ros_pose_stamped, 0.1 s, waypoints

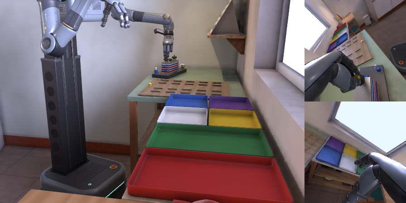R 452 -248 1161, 0 0 -100, 100 0 0, 96, tips 17 -13 122, 29 106 123, 6 107 125, -18 107 121. L 334 490 940, 0 -2 -100, -47 88 -2, 5, tips 16 -34 123, 24 -57 125, 6 -55 124, -14 -43 56. Base. Camera 1195 -1297 1198, -46 85 -28, 88 47 0
right_pose: {position: {x: 0.4522, y: -0.2483, z: 1.1610}, orientation: {x: -0.707, y: -0.707, z: -0.001, w: 0.000}}
right_gripper: {position: 0.0960}
right_thumb: {thumb_x: 0.0168, thumb_y: -0.0126, thumb_z: 0.1220}
right_index: {index_x: 0.0291, index_y: 0.1060, index_z: 0.1235}
right_middle: {middle_x: 0.0056, middle_y: 0.1069, middle_z: 0.1246}
right_ring: {ring_x: -0.0180, ring_y: 0.1068, ring_z: 0.1211}
left_pose: {position: {x: 0.3342, y: 0.4897, z: 0.9399}, orientation: {x: 0.243, y: -0.970, z: 0.009, w: 0.002}}
left_gripper: {position: 0.0052}
left_thumb: {thumb_x: 0.0163, thumb_y: -0.0343, thumb_z: 0.1228}
left_index: {index_x: 0.0244, index_y: -0.0566, index_z: 0.1245}
left_middle: {middle_x: 0.0056, middle_y: -0.0553, middle_z: 0.1235}
left_ring: {ring_x: -0.0135, ring_y: -0.0426, ring_z: 0.0563}
base: {forward: 0.0000, left: 0.0000, turn_left: 0.000}

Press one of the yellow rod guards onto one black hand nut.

right_pose: {position: {x: 0.4526, y: -0.2465, z: 1.1601}, orientation: {x: -0.707, y: -0.707, z: 0.000, w: 0.000}}
left_pose: {position: {x: 0.3342, y: 0.4897, z: 0.9379}, orientation: {x: 0.242, y: -0.970, z: 0.009, w: 0.005}}
left_gripper: {position: 0.0000}
left_thumb: {thumb_x: 0.0189, thumb_y: -0.0547, thumb_z: 0.1152}
left_index: {index_x: 0.0234, index_y: -0.0432, index_z: 0.1189}
left_middle: {middle_x: 0.0056, middle_y: -0.0469, middle_z: 0.1199}
left_ring: {ring_x: -0.0134, ring_y: -0.0421, ring_z: 0.0563}
base: {forward: 0.0000, left: 0.0000, turn_left: -0.001}
